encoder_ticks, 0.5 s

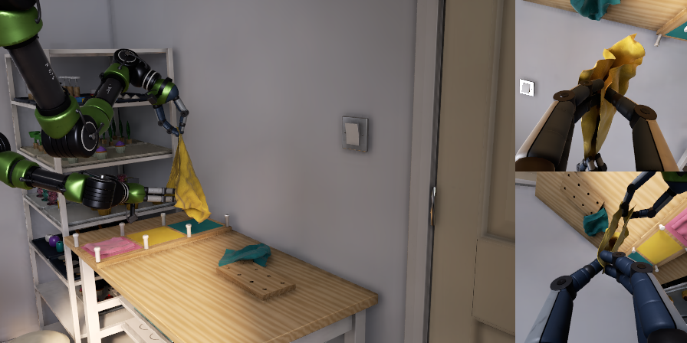R joints -41 25 98 -61 -101 -115, 575 21 1193, 31 -17 -93, -62 71 -34, 0, tips 0 -3 145, 12 7 148, -12 11 146. L joints -49 -4 82 -78 -79 9, 529 6 1006, 97 -14 -19, 11 98 -14, 0, tips 0 10 146, 12 -4 149, -12 -4 147. Torso joints 802. Base. Camera -134 -1303 1383, 59 78 -21, 80 -60 -3
1582,2336,3165,1352,901,744,0,0,-3,145,12,7,148,-12,11,146,1492,2001,2982,1158,1148,2152,0,0,10,146,12,-4,149,-12,-4,147,802,0,0,2048

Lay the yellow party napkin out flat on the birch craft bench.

1596,2297,3222,1378,923,730,0,0,3,143,12,-1,145,-12,8,145,1515,1966,3035,1151,1200,2066,0,0,-3,141,12,8,143,-12,4,143,802,0,0,2048
